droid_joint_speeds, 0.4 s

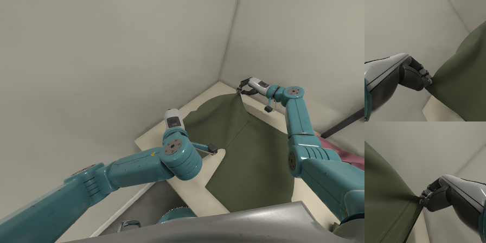R joints 38 28 11 60 85 -57 -71, 645 -390 113, 53 31 -79, 68 40 62, 0, tips 16 45 122, 22 55 125, 3 51 124. L joints 45 2 -74 121 -26 -115 66, 424 -19 170, 42 5 -91, -90 -10 -42, 0, tips 16 -41 123, 21 -52 125, 7 -50 124. Torso joints 308. Base. Head -8 52. Camera 143 -10 556, 61 -8 -79, -14 -99 0

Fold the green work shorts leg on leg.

[-0.02, 0.01, 0.01, 0.02, 0.01, -0.01, 0.00, 1.00, 0.000, 0.000, 0.000, 0.000, 0.000, 0.000, 0.000, 0.000, 0.000, 0.00, -0.01, -0.01, 0.00, -0.01, -0.02, 0.00, 1.00, 0.000, 0.000, 0.000, 0.000, 0.000, 0.000, 0.000, 0.000, 0.000, 0.000, -0.013, -0.007, 0.000, 0.00, 0.00]
